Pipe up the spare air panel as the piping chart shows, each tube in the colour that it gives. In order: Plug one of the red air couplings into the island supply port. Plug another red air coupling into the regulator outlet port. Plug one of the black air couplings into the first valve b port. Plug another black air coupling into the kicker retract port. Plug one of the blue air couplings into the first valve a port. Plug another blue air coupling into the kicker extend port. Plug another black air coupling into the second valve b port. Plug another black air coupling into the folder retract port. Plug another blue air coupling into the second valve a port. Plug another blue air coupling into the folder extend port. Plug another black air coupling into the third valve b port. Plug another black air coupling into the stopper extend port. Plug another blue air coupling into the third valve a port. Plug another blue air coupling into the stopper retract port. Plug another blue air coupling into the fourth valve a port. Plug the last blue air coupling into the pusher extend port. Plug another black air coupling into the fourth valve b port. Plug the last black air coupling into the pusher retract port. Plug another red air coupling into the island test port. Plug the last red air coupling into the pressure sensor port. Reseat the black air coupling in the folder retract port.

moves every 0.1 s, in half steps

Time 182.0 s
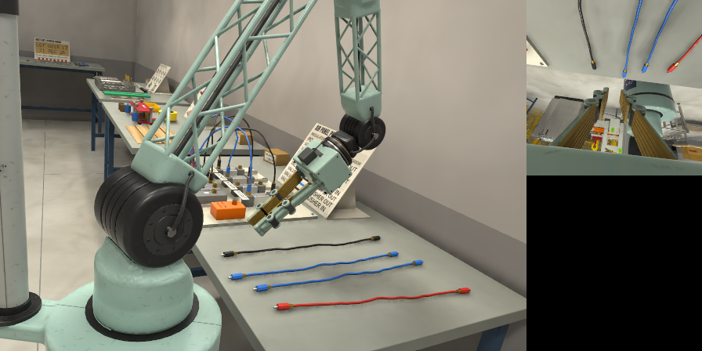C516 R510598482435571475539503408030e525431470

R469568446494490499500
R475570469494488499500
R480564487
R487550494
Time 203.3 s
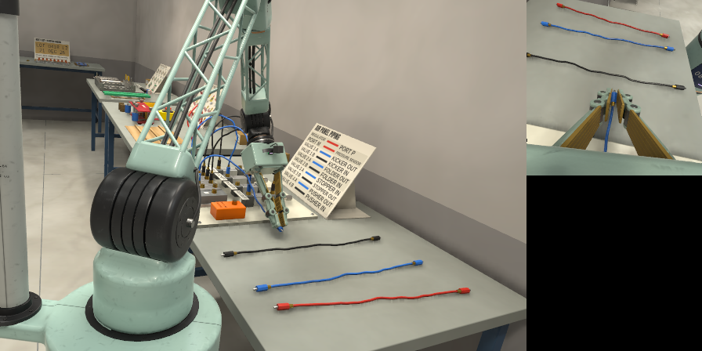C516 R526616542532579447414500449013e485453524

R488416515500500507500
R485396524499498510500
R487388535503498512500
R494392552507496514500
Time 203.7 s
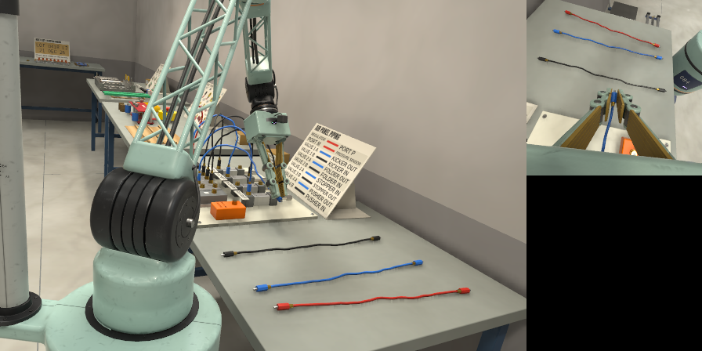C516 R523593549527583451416496446013e482440511

R501402571509494518500
R507414587512494518500
R514422594517492518500
R518432601521488517500
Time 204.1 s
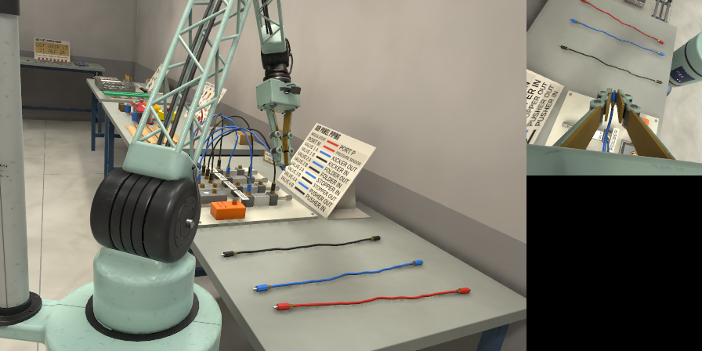C516 R525574568517591462420490441014e484435503

R520438604522488519500
R520442607526488521500
R518446611527486523500
R511450612529486522500
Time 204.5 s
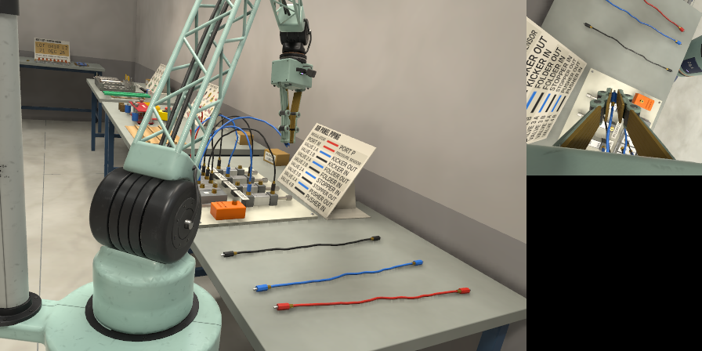C516 R528561591505598479428489431014e489437504

R506458615530486524500
R496464615531486525500
R491472618533486524500
R480482619532484527500
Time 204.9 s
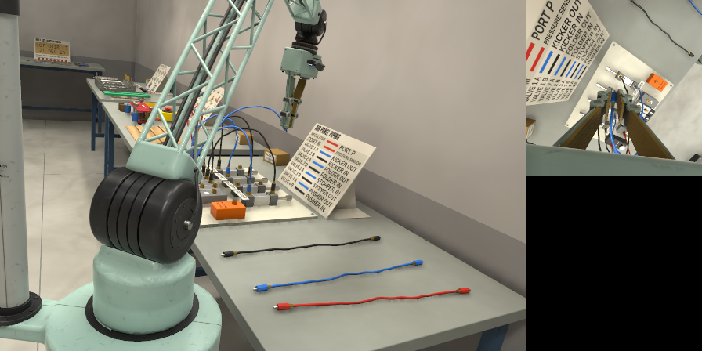C516 R527553617489599497438491422013e495442509

R473488619532484527500
R468496619532486527500
R463502618531486530500
R459508616531486530500
